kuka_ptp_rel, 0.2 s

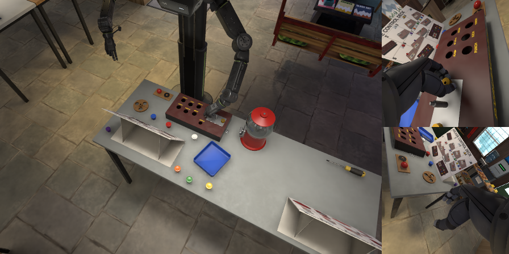R joints -12 63 -12 115 66 -45 -18, 397 -299 1012, 0 0 -100, 76 65 0, 50, tips 13 8 104, 20 71 106, 5 71 105, -8 34 56, -18 33 50. L joints 19 54 -45 57 117 -44 -89, 438 417 874, 1 -1 -100, -64 77 -1, 15, tips 21 -26 103, 20 -52 105, 5 -56 106, -8 -34 48, -18 -34 44. Torso joints 940. Base. Camera 1253 719 2090, -47 -25 -84, -47 88 0

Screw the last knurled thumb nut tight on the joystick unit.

R: PTP_REL {A1 -0.18, A2 0.07, A3 0.09, A4 0.01, A5 0.06, A6 0.15, A7 -0.06}
R: GRIP(50.3)
L: PTP_REL {A1 -2.24, A2 4.79, A3 -5.79, A4 9.73, A5 -3.26, A6 17.37, A7 21.62}
L: GRIP(18.3)
L: SET_thumb({thumb_x 0.0, thumb_y 1.3, thumb_z 0.1})
L: SET_index({index_x -0.4, index_y -1.7, index_z 0.6})
L: SET_middle({middle_x 0.1, middle_y -1.7, middle_z 0.5})
